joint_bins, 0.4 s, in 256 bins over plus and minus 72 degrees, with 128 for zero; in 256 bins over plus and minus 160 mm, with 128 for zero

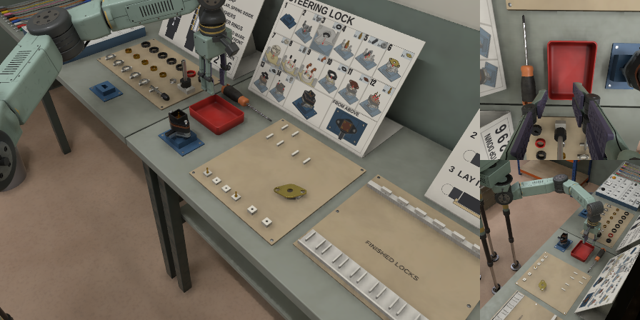R joints -40 98 81 78 85 100 56, 819 0 91, 1 0 -100, -99 10 -1, 42. Torso joints 600. Base. Camera 154 -679 682, 55 49 -68, 66 -75 0

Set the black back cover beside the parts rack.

112 134 124 162 116 127 107 89 129 128 128 128
